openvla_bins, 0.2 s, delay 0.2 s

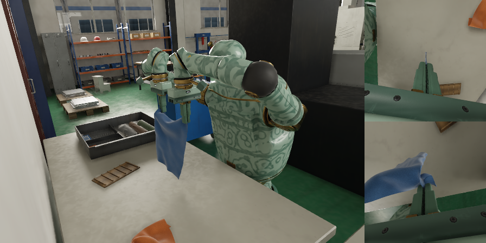R -82 -53 1029, 7 94 33, -52 -25 82, 2. L 14 -7 879, 6 94 33, -85 23 -48, 2. Base. Camera 570, -7 -94 -32

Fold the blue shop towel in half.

128 128 128 128 128 128 0 128 128 128 128 128 128 0 128 128 128
